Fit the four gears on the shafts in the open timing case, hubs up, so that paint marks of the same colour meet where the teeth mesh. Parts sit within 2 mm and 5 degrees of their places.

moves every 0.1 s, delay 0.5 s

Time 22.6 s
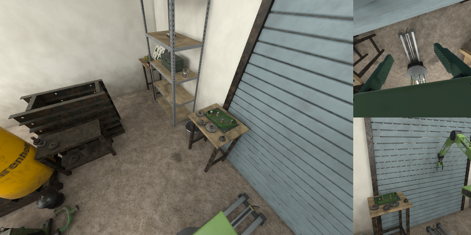C546 R769677284500600500549500413104e686539252 E561546

hold
R497500500
R493500501
R482499503
R468499504
R456499505
R451500507
R449500507
R449500507
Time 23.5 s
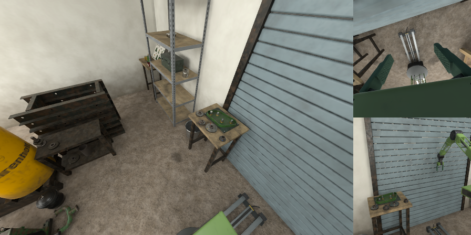C546 R767677284500600500549500413104e685539252 E561546

R449500507
R449500507
R452500506
R458499505
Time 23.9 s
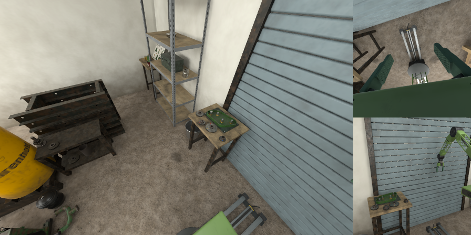C546 R747677286500600500549500413104e677530255 E561546

R469500504
R483500502
R493500501
hold
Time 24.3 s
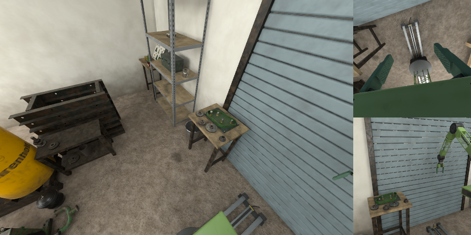C546 R725677289501600500549500413104e667520259 E561546

hold
hold
hold
B501500503
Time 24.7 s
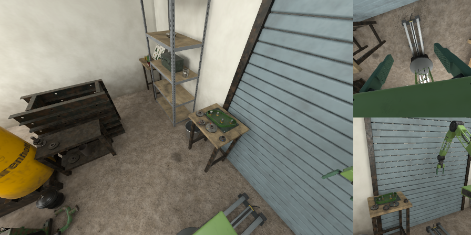C546 R714677291500600500549500413104e661515261 E561546

B504500510
B508500520
B512500530
B516499539
B520499548
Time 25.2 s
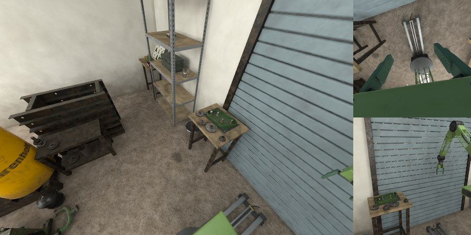C546 R714677291500600500549500413104e661515261 E561546

B524498556
B527496562
B530495568
B531494573
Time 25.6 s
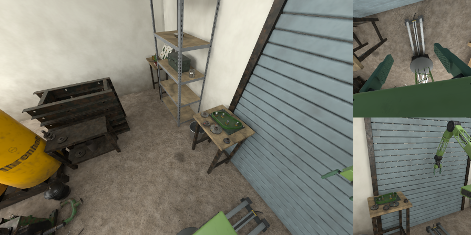C546 R714677291500600500549500413104e661515259 E561546

B533491577
B533488579
B533486580
B532485579
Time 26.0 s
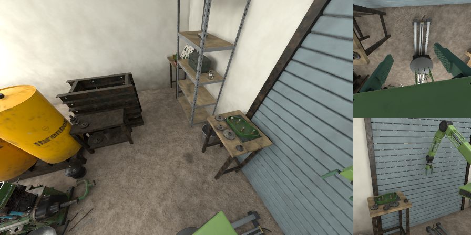C546 R714677291500600500549500413104e661515258 E561546

B531484578
B528482575
B525481571
B522482566
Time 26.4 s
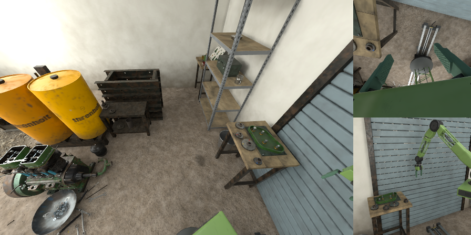C546 R714677291500600500549500413104e660515258 E561546

B519483560
B515485552
B512487544
B509489535
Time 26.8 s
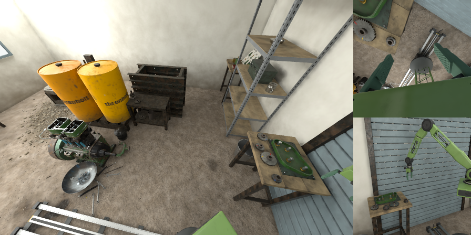C546 R714677291500600500549500413104e661515259 E561546

B507491526
B504495516
B501498507
hold
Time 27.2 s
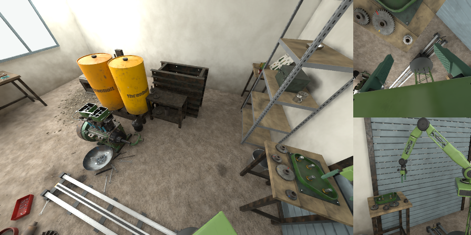C546 R714677291500600500549500413104e661515260 E561546

hold
hold
hold
hold
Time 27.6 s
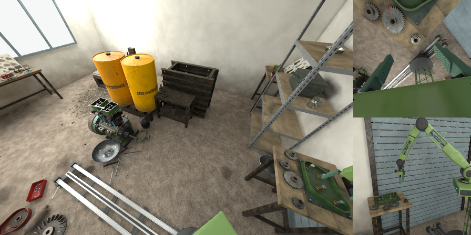C546 R714677291500600500549500413104e661515261 E561546

E493500
E472500
E442500
E409500
E381500
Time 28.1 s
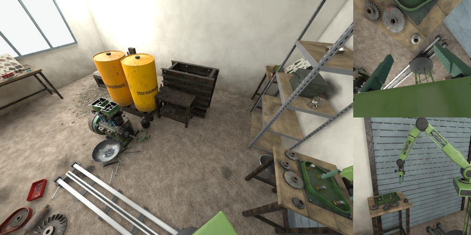C546 R714677291500600500549500413104e661515262 E561546

E362500
E355500
E361500
E378500
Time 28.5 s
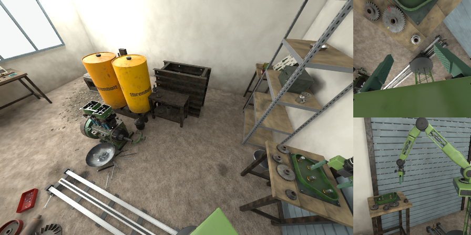C546 R707677312500600500557500418104e657515277 E555546

E406500
E441500
hold
hold
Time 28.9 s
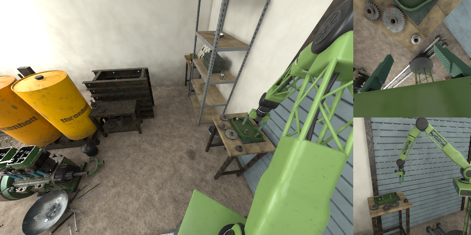C546 R633677407500600500592500461104e608515351 E523546

hold
hold
hold
hold
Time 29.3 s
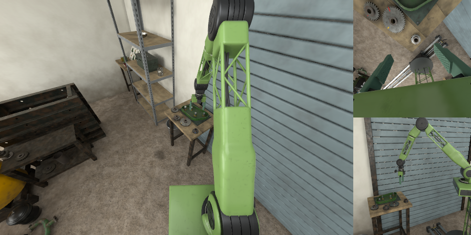C546 R541677446500600500600500505104e544515386 E497546

R503504494500501500460
R506511486500503500460
R509524479500504500460
R510536476500504500471
R507545483500503500500
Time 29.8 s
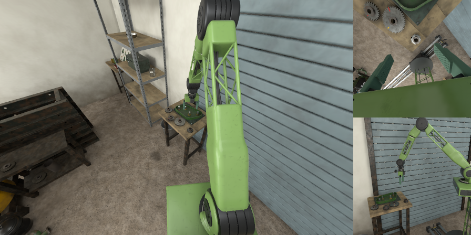C546 R533677448500600500600500509104e538515387 E495546

R504547491500502500500
R501549497
R501549500
R500549500
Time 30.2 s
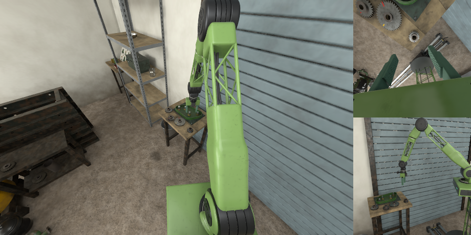C546 R535685441500600500600500505068e539517389 E495546

R500547500
R500540500
R500531500
R500519500
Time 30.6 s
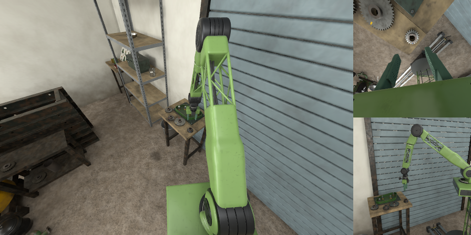C546 R537706437500600500600500502060e539530400 E495546

R500509500
R500503499
hold
R500500500
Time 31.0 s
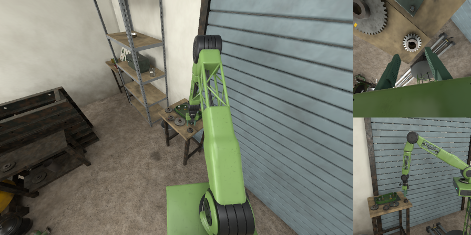C546 R537725437500600500600500502060e539547411 E495546

hold
hold
R500504500
R500509499
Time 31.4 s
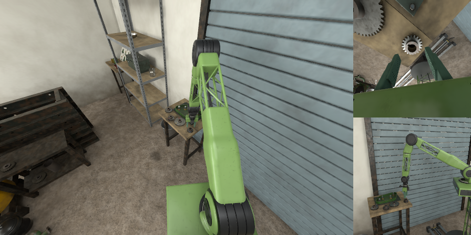C546 R537729437500600500600500502060e538552414 E495546

R500517500
R500522500
R500524500
R500520500
R500513500
R500507500
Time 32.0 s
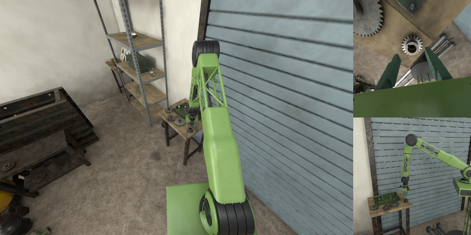C546 R537731437500600500600500502060e538554415 E495546

R500503500
hold
R500500500500500500460
R500500500500500500460
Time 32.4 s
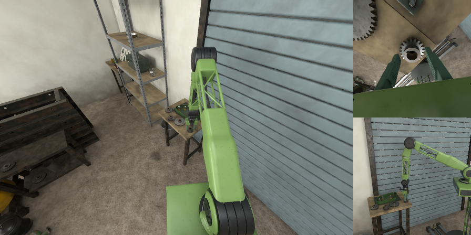C546 R537740437500600500600500502060e538562420 E495546

R500500500500500500460
R500500500500500500460
R500500500500500500461
hold
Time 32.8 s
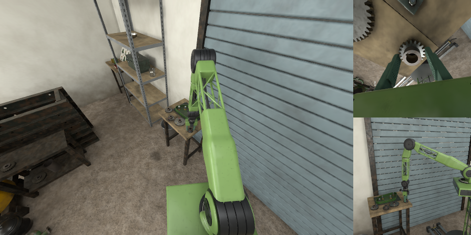C546 R537742437500600500600500502060e538564420 E495546

hold
hold
R500495500
R500488501500499500500
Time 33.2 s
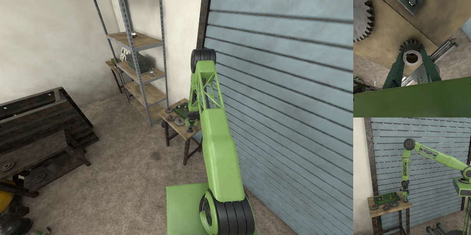C546 R537742437500600500600500502039e538564420 E495546

R497473507500495500500
R494461517500490500500
R489461532500480500500
R484469545500472500500
R481482553500468500500
R480491555500466500500
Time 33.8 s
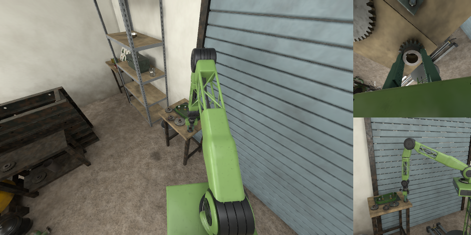C546 R537740437500600500600500503039e538562419 E495546

R480498556501465500500
R480500556501465500500
R481500555501465500500
R480499556501465500500
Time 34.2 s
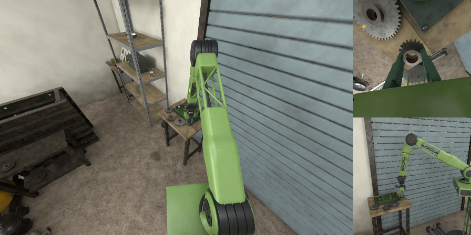C546 R532725450500600499595500531039e535552414 E495546

R480500556501466500500
R481500555501466500500
R482500552501467500500
R483500547501470500500
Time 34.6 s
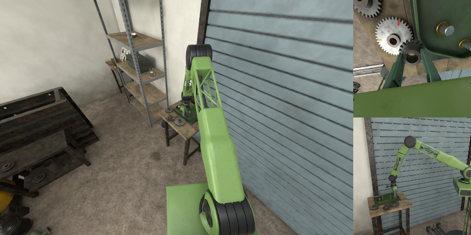C546 R524723474500600499567500574039e530559417 E495546

R487500536500478501500
R491500525500485501500
R496502513501492500500
R498505505501497500500
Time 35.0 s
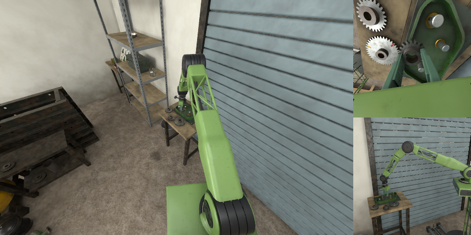C546 R515723498501600499520500598039e526573423 E495546

R500504501
R501502500
hold
hold
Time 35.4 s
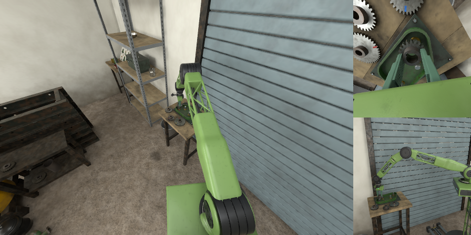C546 R509723515500600499485501599039e523586427 E495546

hold
R500500499
R500502500
R500506500
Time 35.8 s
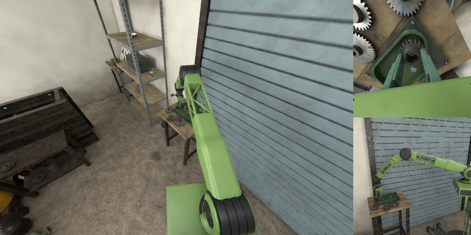C546 R509725516500600500482500598039e523588428 E495546

R501510500
R501513500
R500514500
R500514500
R500513500
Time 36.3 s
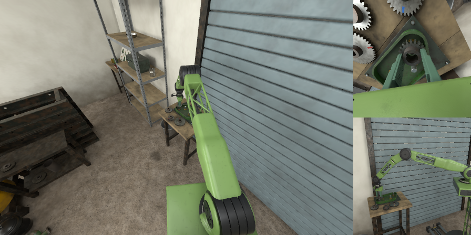C546 R509726516500600500482500598039e523589428 E495546

R500509500
R500505499
R500501499
hold
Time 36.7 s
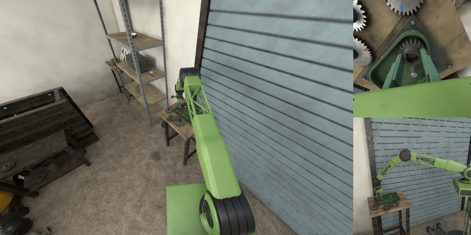C546 R509731516500600500482500598039e523593429 E495546

R500500500
hold
R500501500500500500515
R500501500500500500512
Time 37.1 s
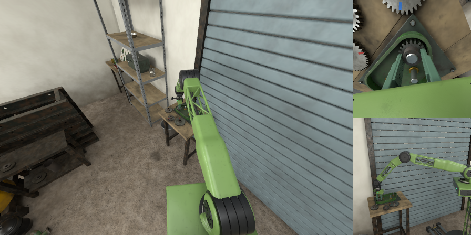C546 R509736516500600500482500598039e522597430 E495546

hold
hold
hold
hold
R500493500
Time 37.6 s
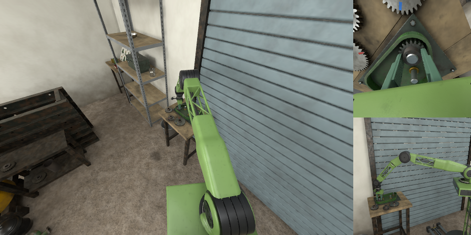C546 R509736516500600500482500598046e522597430 E495546

R498486500500499500500
R490480499500495500500
R479480499500490500509
R466486498500483500500
R456495497500478500500
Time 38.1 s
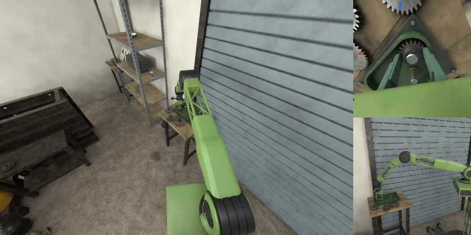C546 R509736516500600500482500598051e522597430 E495546

R451501497500476500500
R454501498500477500500
R465499499500482500500
R475502499500488500500
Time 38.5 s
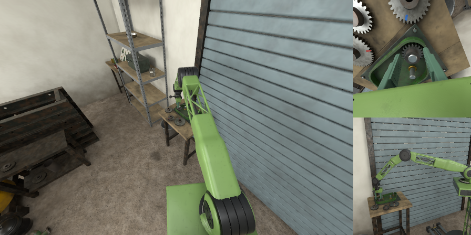C546 R503728516500600500472500596055e520591428 E495546

R487508499500493500500
R494512499
R498512500
R500508500
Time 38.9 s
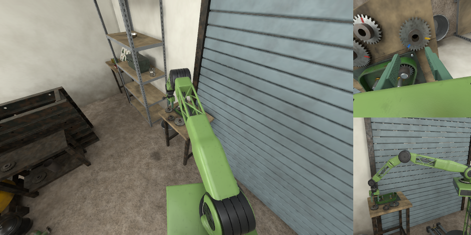C546 R483727515500600500441500581060e507593426 E495546

R500504500
R500501500
hold
hold
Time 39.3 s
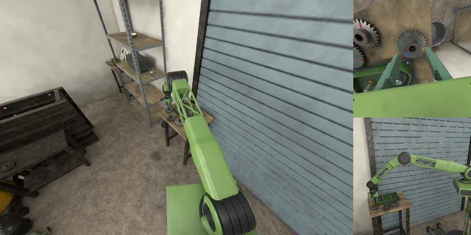C546 R478731514500600500434501575060e502597426 E495546

R500505500
R500511501
R499518501
R500521500
R500517500
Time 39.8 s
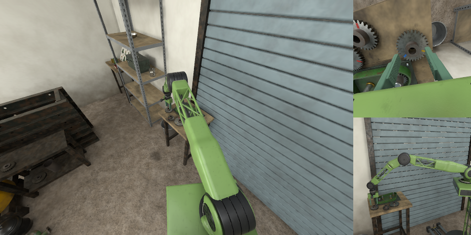C546 R478733514500600500434500575060e502599426 E495546

R500509500
hold
hold
R500500500501499500460
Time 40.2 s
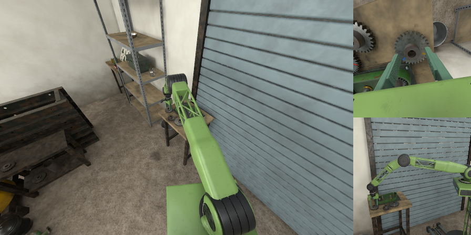C546 R477738514500600500434500575060e502603427 E495546

R500500500501499500460
R500500500500500500460
R500500500500500500460
R500500500500500500461
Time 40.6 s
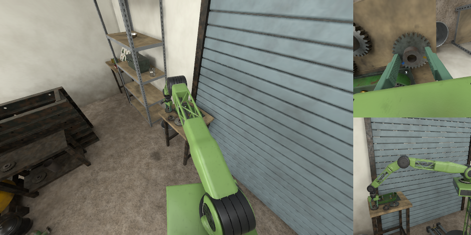C546 R478742514500600500434500575060e502606427 E495546

hold
hold
hold
R500496500
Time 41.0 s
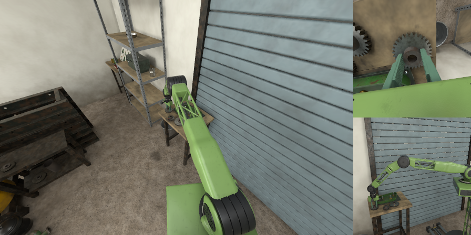C546 R478742514500600500433500575039e502606427 E495546

R500489500500501500500
R502473501500503500500
R504460501500506500500
R509455501500515501500
R515464500500525500500
R520477501500532500500
R522489501500536500500
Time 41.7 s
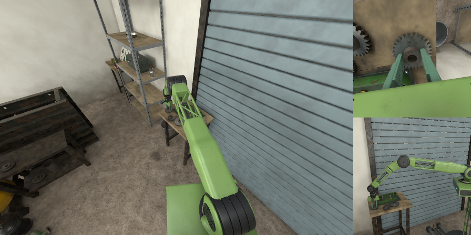C546 R478741514500600500434500575039e502605427 E495546

R523496501500538500500
R523497501500537500500
R523496500500537500500
R523497500500537500500
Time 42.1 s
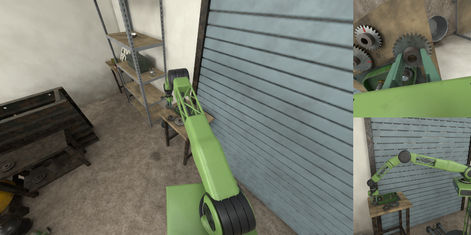C546 R481725514500600500452500588039e505592425 E495546

R522497501500537500500
R522497501500537500500
R523497501500538500500
R523497501500538500500
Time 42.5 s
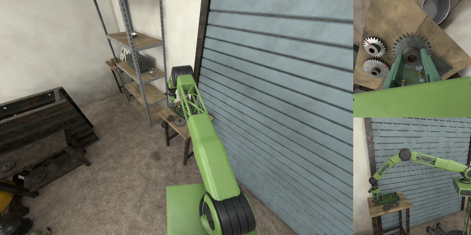C546 R491723515500600500507500600039e511589425 E495546

R522498501500537500500
R522498500500537500500
R523497500500537501500
R523497500500537501500
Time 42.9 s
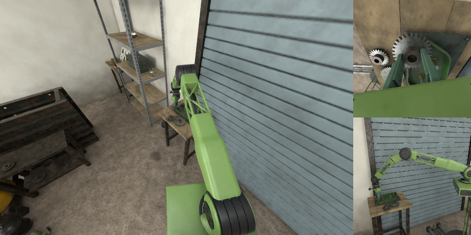C546 R501723515500600500559500580039e518587426 E495546

R523497501500538500500
R522498501500537500500
R520497501500534500500
R519497500500531500500
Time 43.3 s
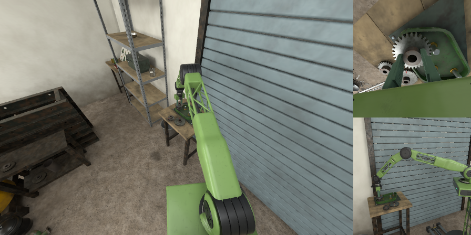C546 R511723516501600500594499535039e524586427 E495546

R514498500500523500500
R509499500500515500500
R504500500500508500500
R502502500500503500500
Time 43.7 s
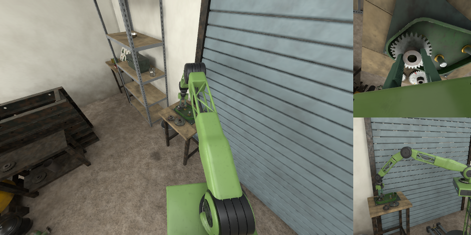C546 R521723516500600500598500479039e530585428 E495546

R501502500
R500501500
hold
hold
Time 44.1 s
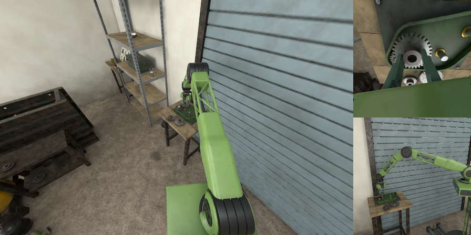C546 R527723516500600500584500446039e535585428 E495546

R500498499
R501499499
R501502499
R500506500
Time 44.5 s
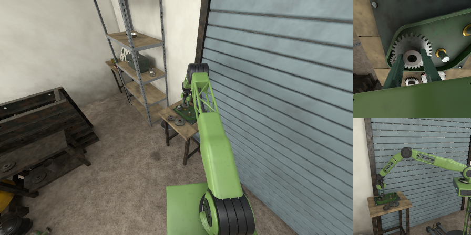C546 R528725516500600500582500443039e535586428 E495546

R500508500
R500509500
R500509500
R500510500
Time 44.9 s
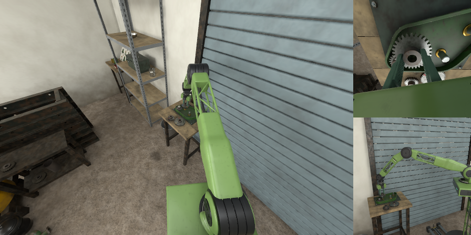C546 R528725516500600500582500443039e535586428 E495546

R500510499
R500509499
R500505500
R500501500
